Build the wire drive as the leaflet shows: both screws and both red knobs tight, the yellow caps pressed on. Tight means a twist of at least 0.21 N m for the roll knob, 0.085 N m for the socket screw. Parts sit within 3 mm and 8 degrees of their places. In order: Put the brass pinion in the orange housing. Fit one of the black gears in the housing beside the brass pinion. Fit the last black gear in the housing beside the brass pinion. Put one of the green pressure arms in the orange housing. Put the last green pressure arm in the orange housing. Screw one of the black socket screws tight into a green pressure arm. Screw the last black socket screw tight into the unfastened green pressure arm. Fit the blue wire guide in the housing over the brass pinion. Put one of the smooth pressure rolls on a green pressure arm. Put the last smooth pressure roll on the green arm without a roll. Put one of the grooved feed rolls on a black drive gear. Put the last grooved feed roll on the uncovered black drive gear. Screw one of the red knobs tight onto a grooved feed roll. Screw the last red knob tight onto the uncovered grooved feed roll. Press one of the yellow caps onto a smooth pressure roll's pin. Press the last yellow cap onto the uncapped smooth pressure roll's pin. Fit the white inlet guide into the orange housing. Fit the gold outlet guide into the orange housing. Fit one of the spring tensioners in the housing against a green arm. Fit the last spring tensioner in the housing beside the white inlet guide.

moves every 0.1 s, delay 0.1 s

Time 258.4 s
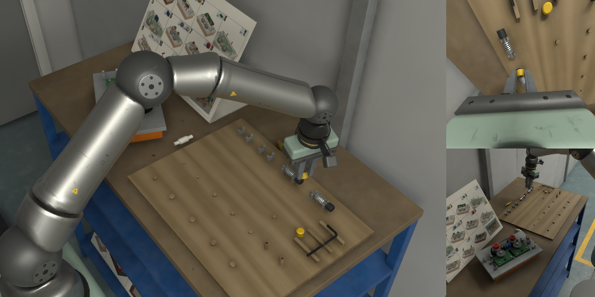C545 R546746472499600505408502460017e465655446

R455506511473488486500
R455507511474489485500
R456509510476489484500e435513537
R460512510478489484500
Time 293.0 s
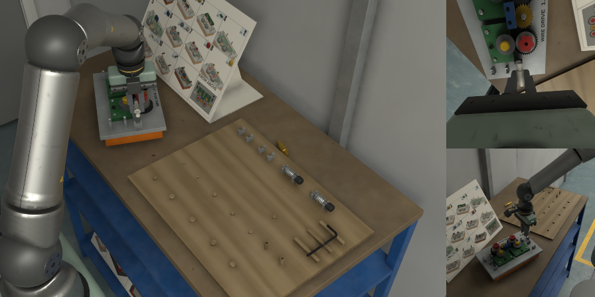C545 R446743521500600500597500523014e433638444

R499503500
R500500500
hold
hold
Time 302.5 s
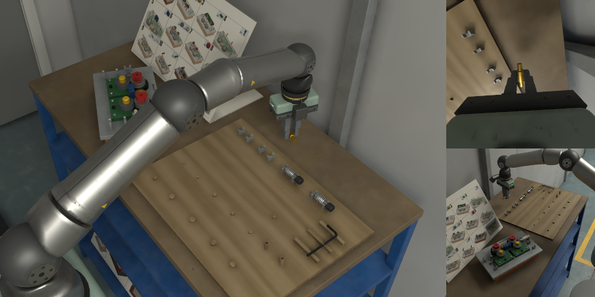C545 R544749511500600500594500535015e480674448

R484464488
R471479478
R464490472e472452476
R464497473e472460478
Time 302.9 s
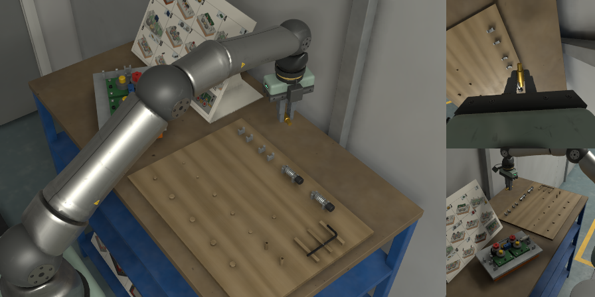C545 R537733505501600500594499535015e474660442

R472500479e479473483
R481499486
R491500493
hold
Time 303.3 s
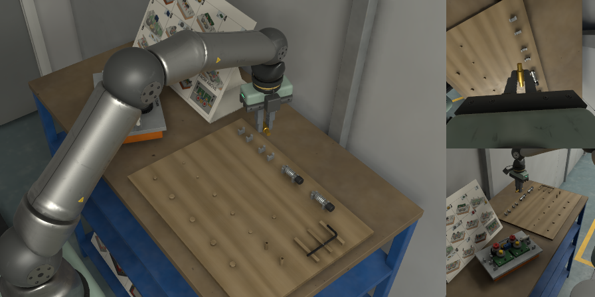C545 R525733496501600500594499535015e464647434

hold
hold
B500501500
B500508500
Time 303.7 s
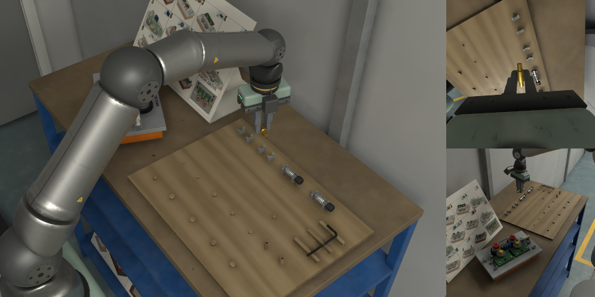C545 R524732495500600500594500535015e463646434

B500522500
B500538500
B501549500
B501555500
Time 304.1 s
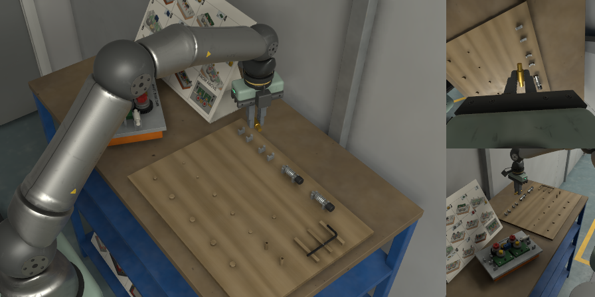C545 R517732504500600500594500535015e455646446

R500500500 B500555500
B500549500
B500539500
B500525500
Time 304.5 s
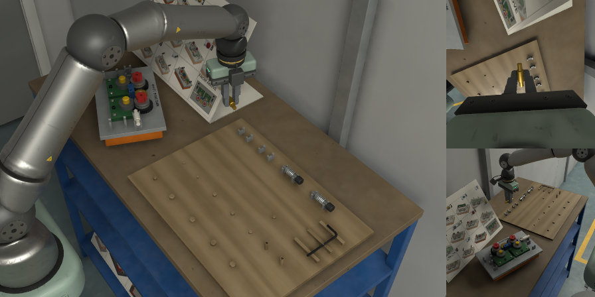C545 R504732521500600500594500535015e444646460

B500510500
hold
hold
hold
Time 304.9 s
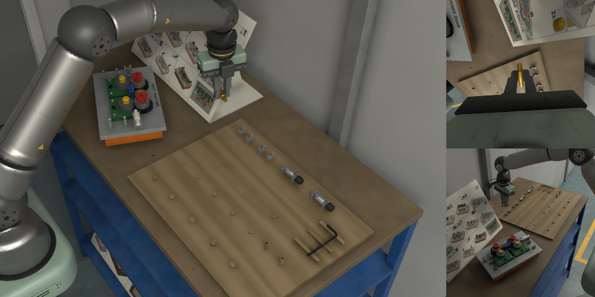C545 R501732526500600500594500535015e440646465

hold
hold
R492500506
R482501512500501500500
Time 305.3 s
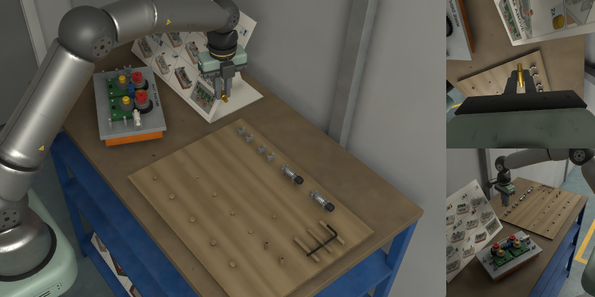C545 R500733527500600500594500535015e440646465

R472502519500502500500
R466502524500502500500
R461502528500502500500
R459502529500502500500
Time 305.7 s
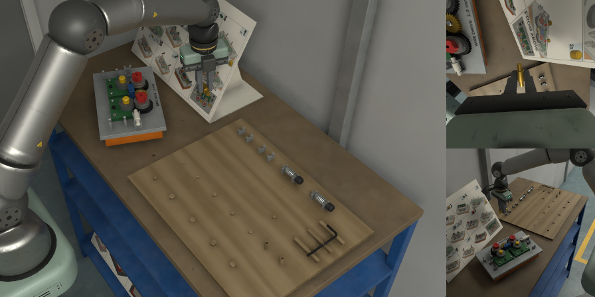C545 R485734537500600500595500532015e434644469

R459502528500502500500
R459502528500502500500
R459502529500502501500
R459503529500503501500
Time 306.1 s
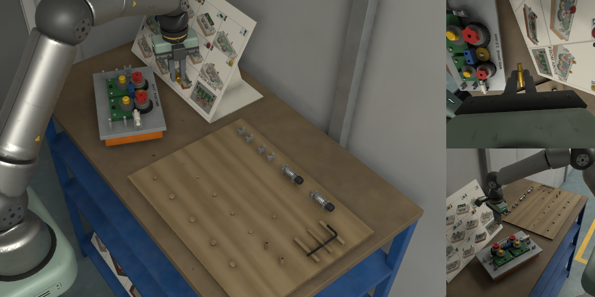C545 R469734548500600500595500530015e428644473

R458503529
R458502529501502500500
R459502529501502500500
R460504528500502500500
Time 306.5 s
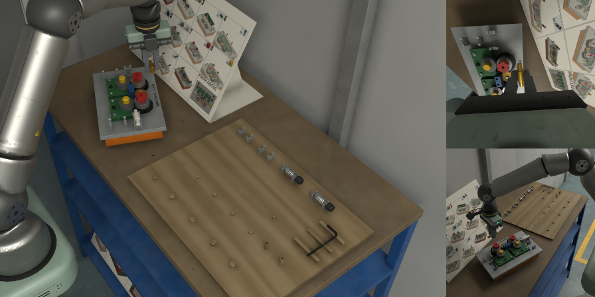C545 R448736562500600500597500526015e421646482

R462508526500502500500
R467512522500502500500
R479515515
R491516507
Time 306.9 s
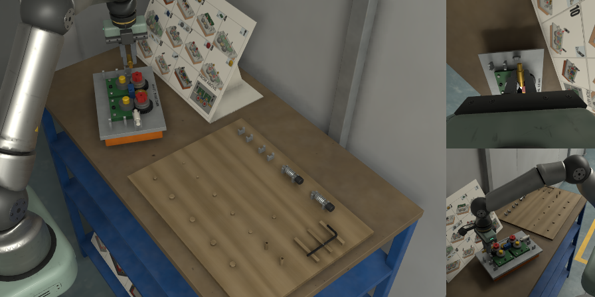C545 R434741571500600500597500524015e416650489

R498510502
hold
hold
hold
hold
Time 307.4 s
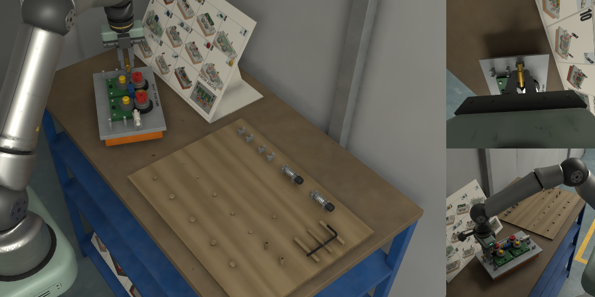C545 R434743572500600500597500524015e416651490

hold
R500500499
R501500499500501500500
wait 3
R499501500
R499503500
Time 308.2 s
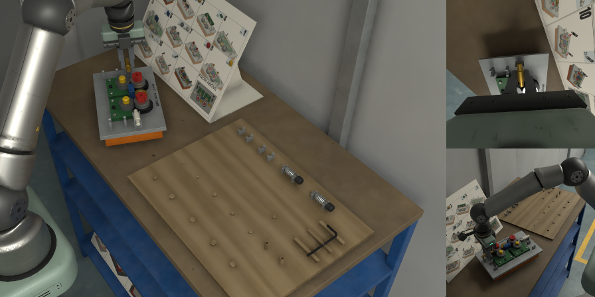C545 R434744572500600500597500523015e416651490

R500504500
R500505500
R500505500
R500505500
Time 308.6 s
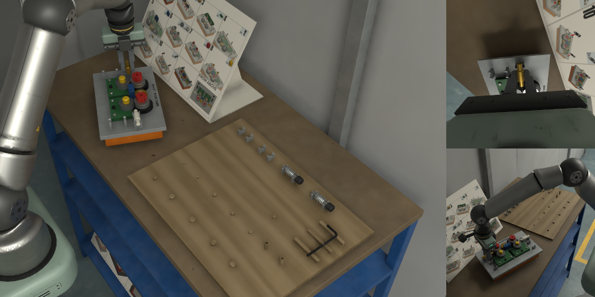C545 R434746572500600500597500523015e417651490

R500505500
R500505500
R500503500
hold
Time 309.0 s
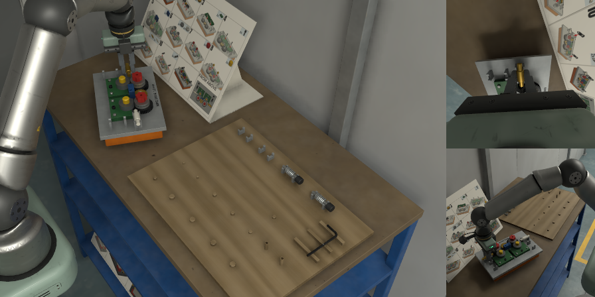C545 R434748572500600500597500523015e417652491

hold
R500500500500500500510
R500500500500500500507
hold
hold
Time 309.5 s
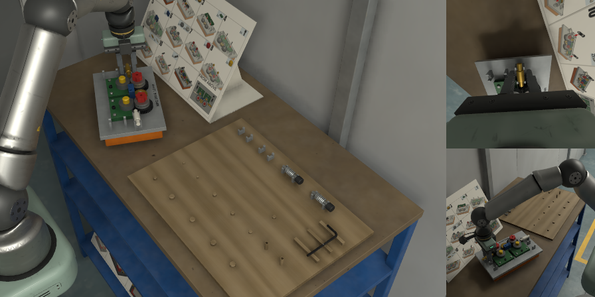C545 R434748572500600500597500523022e417652491

R500499500
R501490499
R504480497500499500500
R514477488500498500500
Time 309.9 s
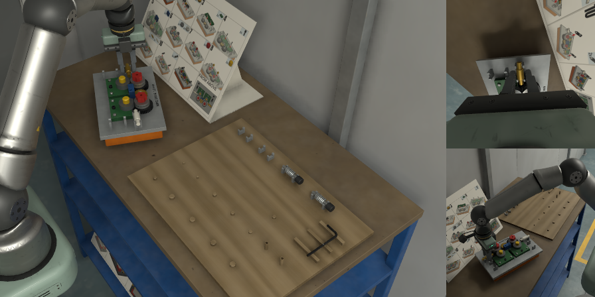C545 R435744571500600500597500523022e417651489

R525482479500497500508
R533488473500497500500
R536494471500496500500
R538497468500495500500
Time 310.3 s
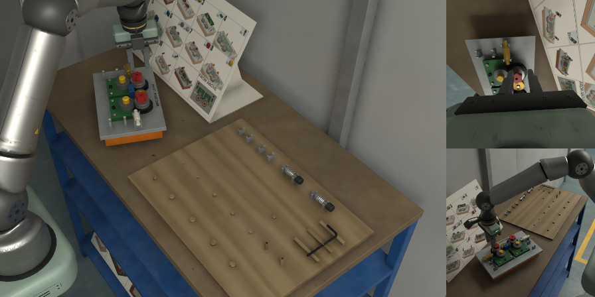C545 R446738562500600500596500527030e420646483

R540499466500495500500
R541499466500496500500
R542500466499496500500
R542500466499495500500
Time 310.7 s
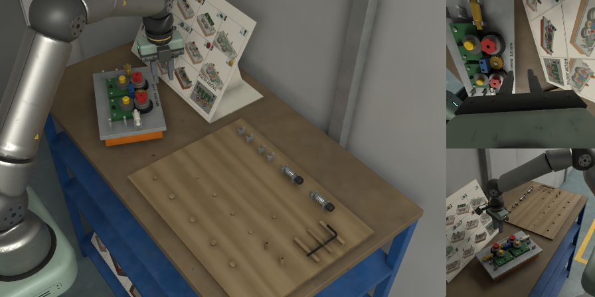C545 R466737546500600500594500535030e427643472

R541500465500495500500
R541500466500495500500
R542501466500495500500
R542503466500496500500
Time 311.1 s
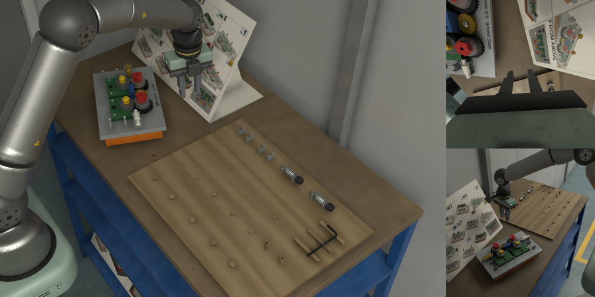C545 R484738531500600500591500542030e434642465

R541504466500496500500
R541505466500495499500
R541506466500495499500
R541506466500496500500
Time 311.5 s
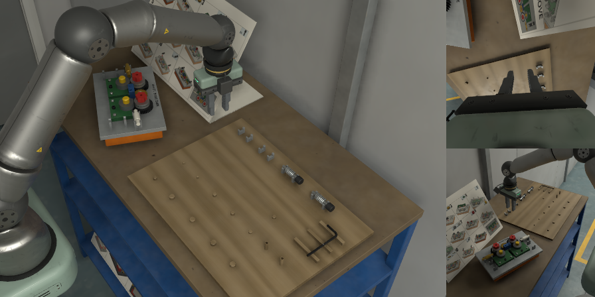C545 R501739518500600500588500548030e440644461

R542506466500496500500
R542505466500495500500
R541504466500495500500
R541504466500495500500
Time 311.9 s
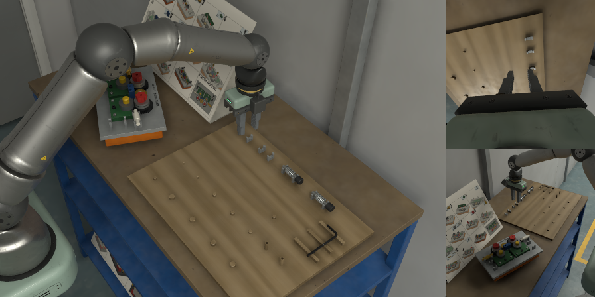C545 R519742503499600500584500554030e449649455

R541502466500496499500
R540502467500496499500
R537503470500496500500
R527507478500497500500
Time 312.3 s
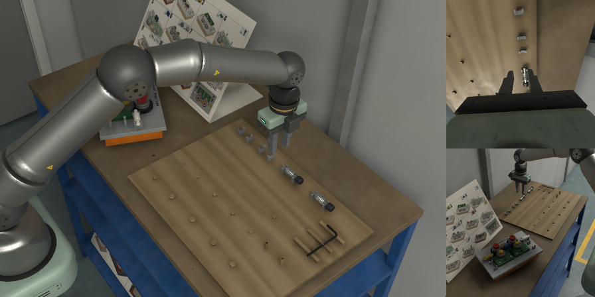C545 R539743487499600500580500560030e461658448

R516509487
R507506494499499499500
hold
R500501500500500500500
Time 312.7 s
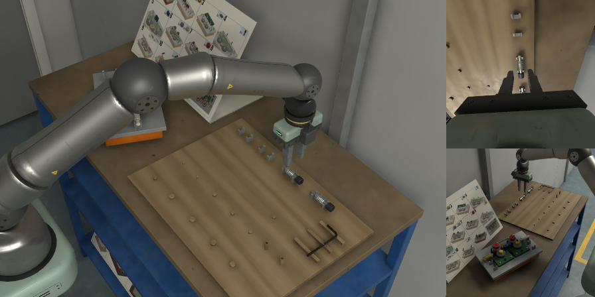C545 R543746483500600500579500562030e464661447

hold
R500502500
R499509501
R498518502
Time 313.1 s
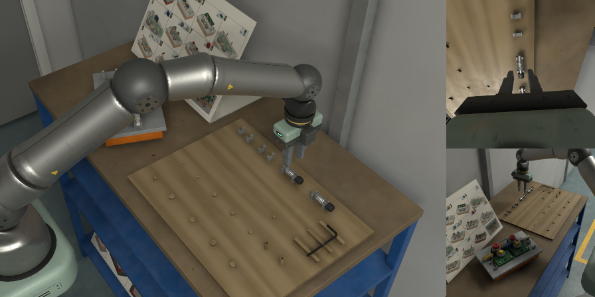C545 R543746483500600500579500561030e464662447

R499522502
R499521501
R500519500
R500516500
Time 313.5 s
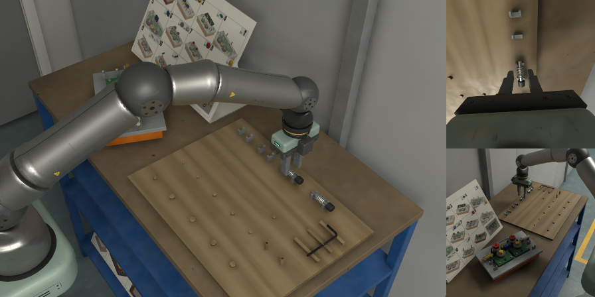C545 R543756484500600500579500561030e466664448

R500509500
hold
hold
R500500500500500500477
hold
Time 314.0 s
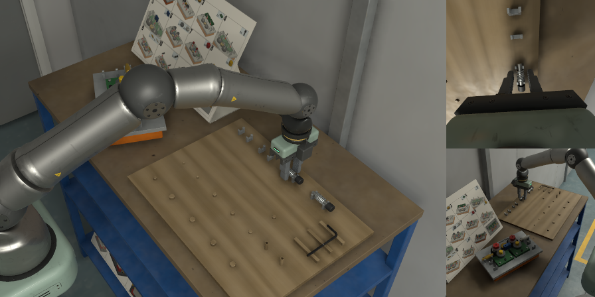C545 R543759484500600500579500561030e467666448

hold
hold
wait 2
R500489501
R498478502500501500500
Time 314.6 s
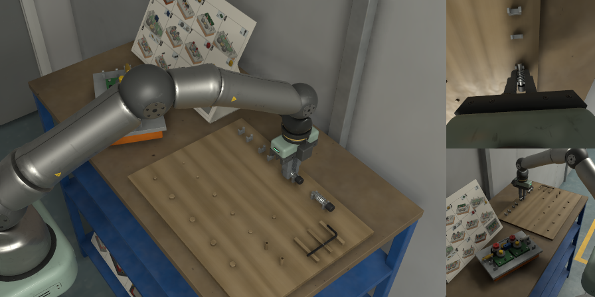C545 R543759484500600500579500561015e467666448

R487474509500506500500
R476478517500512500500
R468484523500515500500
R464490525500517500500
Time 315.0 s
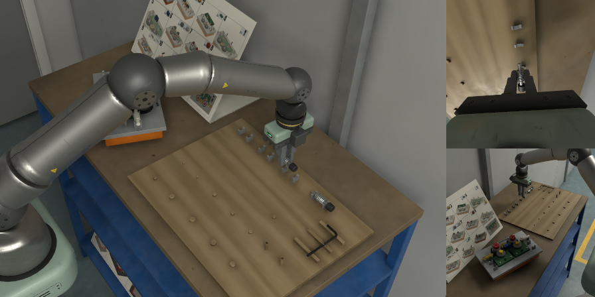C545 R537749488500600500584500554015e461659449

R460494528500519500500
R458494530500520500500
R457494531500520501500
R457493531500520501500
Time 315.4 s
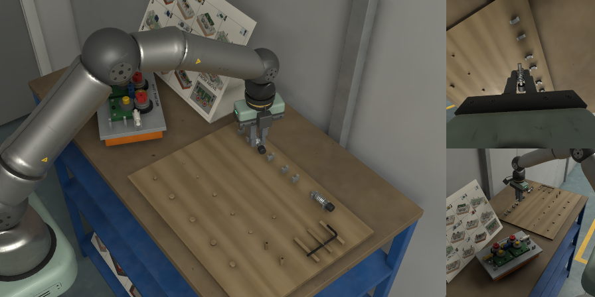C545 R520746500501600500596499528015e450650455

R457491531500520500500e471486517
R457489531500520500500
R457488531500521501500
R458489530500521501500
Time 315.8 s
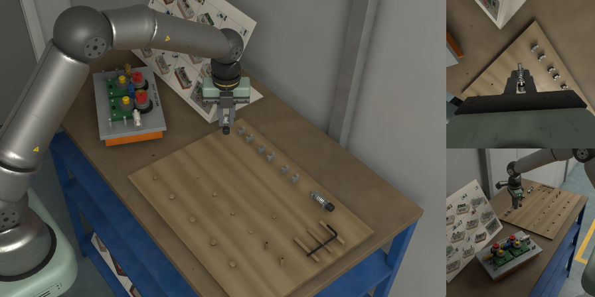C545 R501742513501600501600499498015e438643462

R457490531500520500500
R456492531500520500500
R457495531500521500500
R457498531500521501500
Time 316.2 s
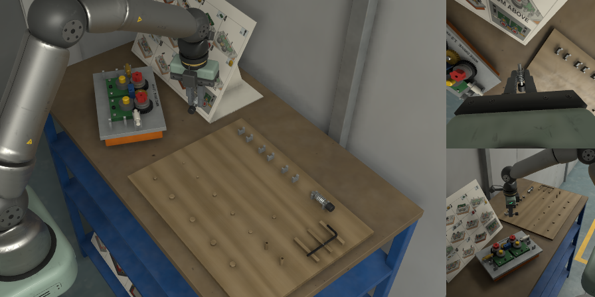C545 R479737528501600500593500463015e424639467

R456499531500521501500
R456499531500521500500
R456499532500520500500
R457500532500520500500
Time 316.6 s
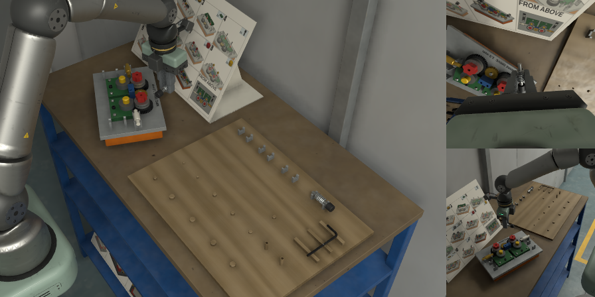C545 R462737540500600500579500438015e418639472

R457501531500521500500
R456500531500521500500
R456500531501521500500
R457501531501521501500
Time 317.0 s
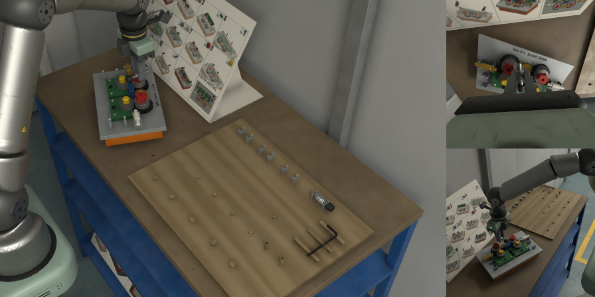C545 R440737555501600500553500415015e408641480

R458505530500520501500
R463509527500517500500
R475514518500512500500
R488516509501506500500
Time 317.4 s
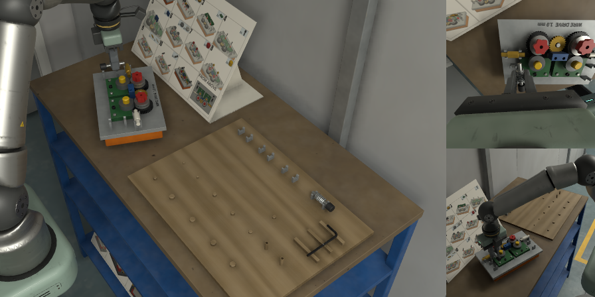C545 R423740567500600500527500404015e401646488

R496510503501502500500
hold
R500500500
hold
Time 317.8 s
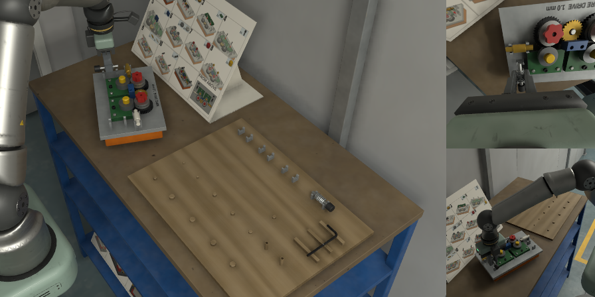C545 R421743569500600501524501403015e401646489

hold
hold
R500501500
R500503500
R500505500
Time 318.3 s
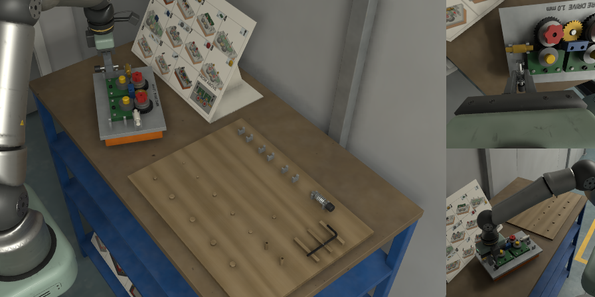C545 R421744569500600501524500403015e401646489

R500505500
R500505500
R500505500
R500505500
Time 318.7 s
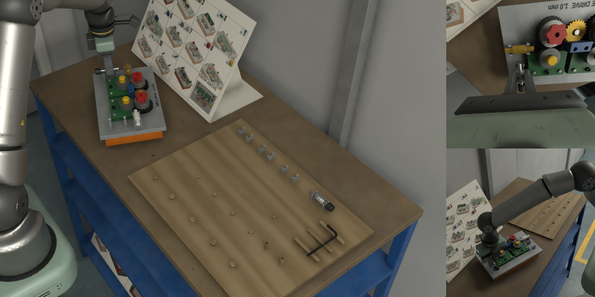C545 R421746569500600501524500403015e401647490

R500504500
R500503500
hold
hold
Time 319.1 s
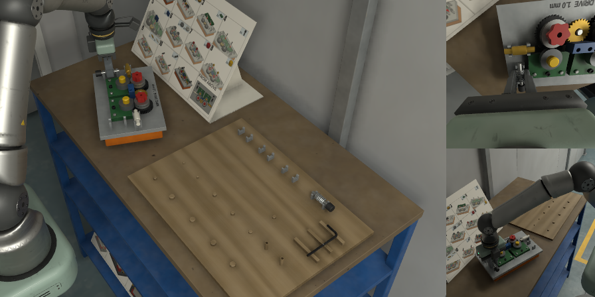C545 R421748569500600500524500403015e401648491

hold
R500500500500500500510
R500500500500500500507
hold
hold
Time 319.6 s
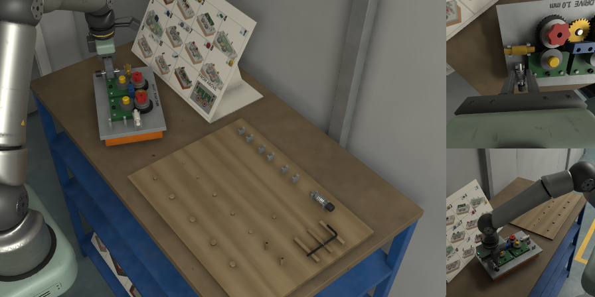C545 R421748569500600500524500403022e401648491

R500494500
R501484499
R508478494500497500500
R520480485500492500500
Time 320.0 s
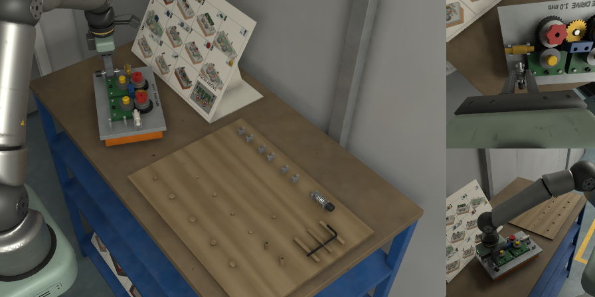C545 R421745569500600500524500403022e401647489

R529486477499488500508
R534491473500486500500
R536495471500485500500
R540498468500484500500
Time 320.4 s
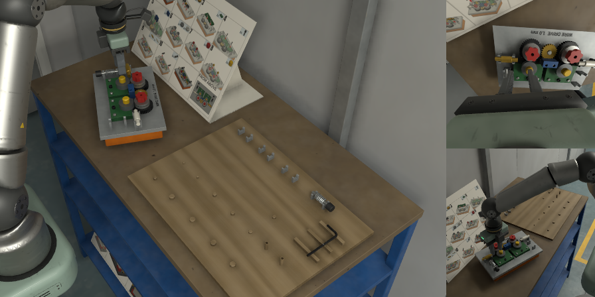C545 R433738560500600501539501408030e406642482

R541500468500483500500
R542500468499482500500
R541500467499482500500
R542500467500482500500
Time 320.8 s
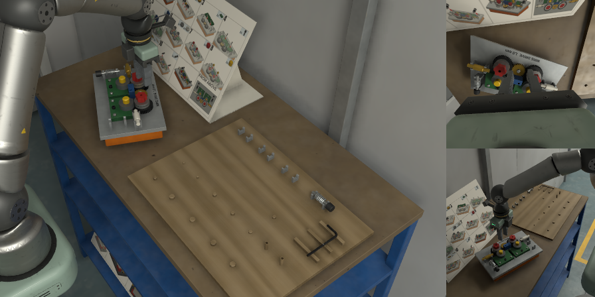C545 R451737546500600500562500421030e413639474

R542500467500483500500
R542500467500483500500
R542500467500482500500
R541500467500482499500
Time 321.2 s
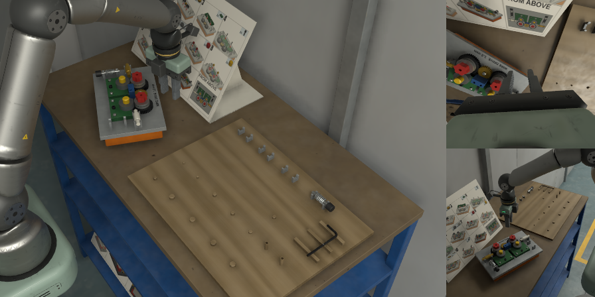C545 R469738532500600501580501440030e421637467

R541501467499483499500
R541501467499483500500
R542502467500483500500
R542503467500482500500
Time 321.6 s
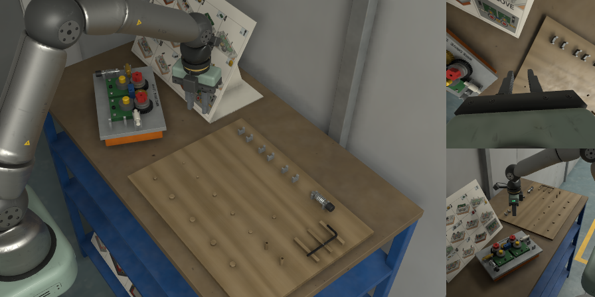C545 R490738516500600500594500467030e431639461

R542504468500482500500
R542506468500483500500
R541506467500483499500
R541505467500482499500
